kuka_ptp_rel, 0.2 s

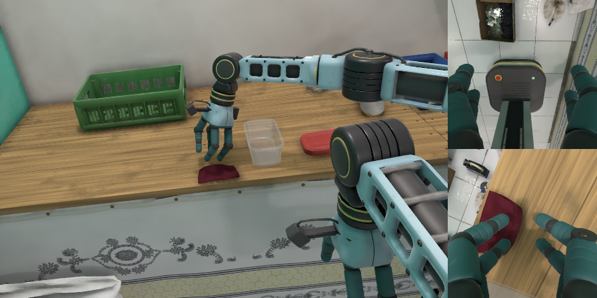R joints 84 55 -79 33 96 -76 41, 594 -559 47, 32 12 -94, 42 -91 3, 31, tips 18 -23 131, 19 23 131, -19 26 132, -19 -24 131. L joints 95 9 -83 92 -85 98 -7, 409 -45 120, 0 0 -100, 0 -100 0, 112, tips 19 66 131, 19 -66 131, -19 -66 131, -19 66 131. Torso joints 401. Camera 571 305 581, -1 -85 -52, -99 7 -9

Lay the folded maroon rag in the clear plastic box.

R: PTP_REL {A1 1.56, A2 0.34, A3 -2.21, A4 4.28, A5 -3.78, A6 -1.31, A7 -5.59}
R: GRIP(31.2)
